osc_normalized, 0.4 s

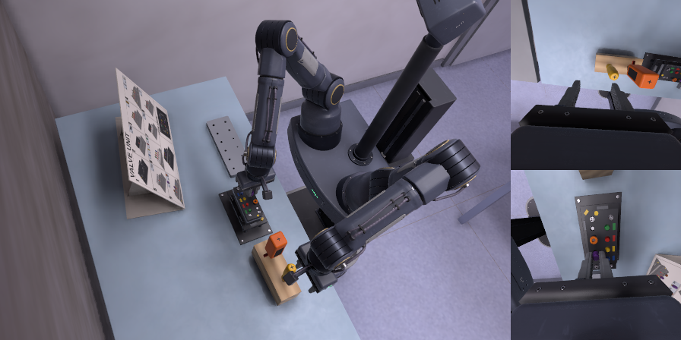R 390 -6 135, 0 0 -100, 100 -1 0, 12. L 407 331 286, 0 0 -100, 3 -100 0, 58. Base. Camera 773 490 1349, -30 -40 -86, -90 42 12

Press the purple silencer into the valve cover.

[-0.006, 0.003, -0.020, 0.000, 0.000, 0.000, 1.00, 0.000, 0.000, 0.000, 0.000, 0.000, 0.000, -0.07, 0.000, 0.000, 0.000]
